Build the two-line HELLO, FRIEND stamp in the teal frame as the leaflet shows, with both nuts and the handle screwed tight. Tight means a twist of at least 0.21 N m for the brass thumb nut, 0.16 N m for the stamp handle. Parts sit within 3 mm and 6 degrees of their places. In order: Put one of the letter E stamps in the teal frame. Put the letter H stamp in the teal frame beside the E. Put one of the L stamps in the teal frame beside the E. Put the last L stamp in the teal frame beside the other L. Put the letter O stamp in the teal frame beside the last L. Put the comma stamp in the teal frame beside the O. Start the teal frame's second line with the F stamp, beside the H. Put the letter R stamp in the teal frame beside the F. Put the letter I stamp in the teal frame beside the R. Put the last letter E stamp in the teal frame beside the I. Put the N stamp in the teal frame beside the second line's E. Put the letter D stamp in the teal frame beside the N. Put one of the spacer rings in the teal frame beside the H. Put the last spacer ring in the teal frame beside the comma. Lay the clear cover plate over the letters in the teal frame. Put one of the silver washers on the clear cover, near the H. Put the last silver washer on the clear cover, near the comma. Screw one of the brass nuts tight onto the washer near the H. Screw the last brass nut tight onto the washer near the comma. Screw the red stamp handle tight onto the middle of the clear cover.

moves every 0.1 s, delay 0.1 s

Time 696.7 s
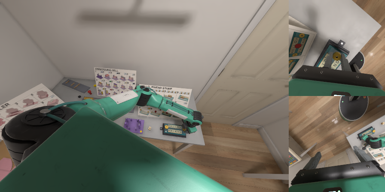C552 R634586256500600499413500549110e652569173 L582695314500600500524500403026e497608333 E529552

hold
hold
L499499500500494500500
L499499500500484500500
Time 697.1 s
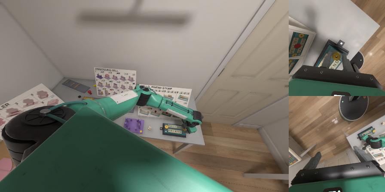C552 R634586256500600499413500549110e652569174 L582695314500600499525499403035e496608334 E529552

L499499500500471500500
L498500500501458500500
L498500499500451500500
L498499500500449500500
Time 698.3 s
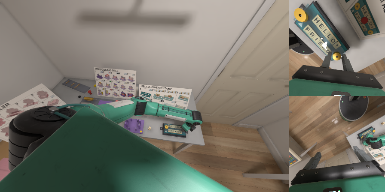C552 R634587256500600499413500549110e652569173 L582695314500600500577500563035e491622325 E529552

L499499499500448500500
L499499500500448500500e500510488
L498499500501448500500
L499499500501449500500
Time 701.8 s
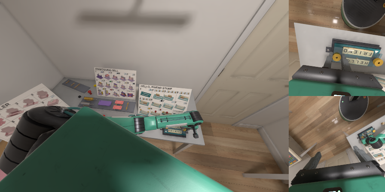C552 R634586256500600499413500549110e652570174 L582696314500600500402500522027e489638303 E529552

hold
hold
L498499500500501500500
hold
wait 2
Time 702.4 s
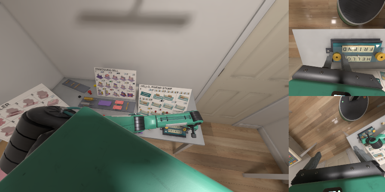C552 R634587256500600499413500549110e652569174 L582696314499600500405500532027e489638304 E529552

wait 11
L499499500500502500500
L500499500500503500500
L499499500500505500500
L499499500500507500500e502496506
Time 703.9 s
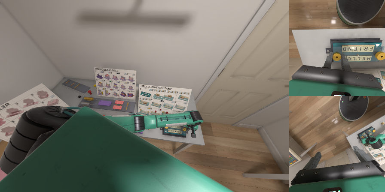C552 R634586256500600499413500549110e652570174 L582696315499600500406499534027e489638305 E529552

L499499499500507500500e501496506
L499499499500506500500
L500499500500505499500
L500498500500504499500
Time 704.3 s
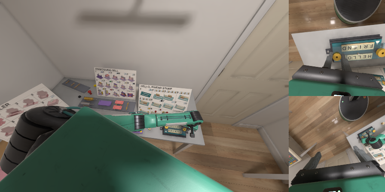C552 R634586256500600499413500549110e652570174 L582696314499600500409499542027e489637306 E529552

hold
L499498499500501500500
hold
hold
hold
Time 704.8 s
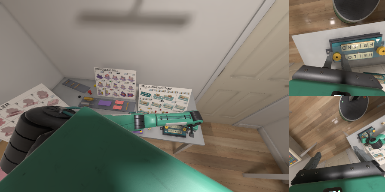C552 R634586256500600499413500549110e652569173 L582695314499600500411500545027e489637307 E529552

hold
hold
hold
hold
L499497499
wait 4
L499498499500502500500
L499498498500503500500
L499498499500504500500
L499498499500504500500
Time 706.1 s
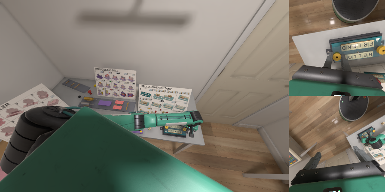C552 R634586256500600499413500549110e652569173 L582695314499600500412500547027e489637307 E529552

L499498499500504500500
hold
L499498500
hold
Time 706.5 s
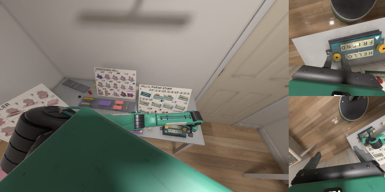C552 R634586256500600499413500549110e652569173 L582695314499600500414499551026e489636307 E529552

hold
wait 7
L499498499500502500500
L499498499500503500500
L499498499500504499500
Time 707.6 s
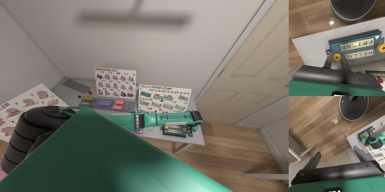C552 R634586256500600499413500549110e652569174 L582695314499600500415499552026e489636307 E529552

L499498499500504499500
L499498500500504500500
L500498500500503500500
hold
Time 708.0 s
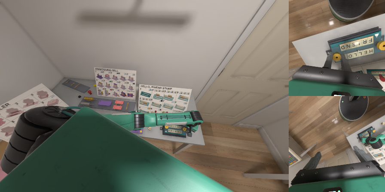C552 R634586256500600499413500549110e652569174 L582695314499600500418499557026e489636308 E529552

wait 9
L499498499500501500500
L499498499500502500500
L499498499500504499500
L499498499500504499500
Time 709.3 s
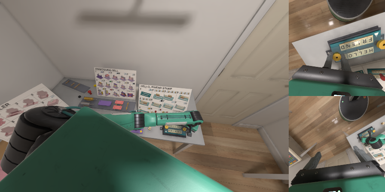C552 R634586256500600499413500549110e652569173 L582695314499600500419499558026e489636308 E529552

L499499500500504500500
hold
L499499500500501500500
hold
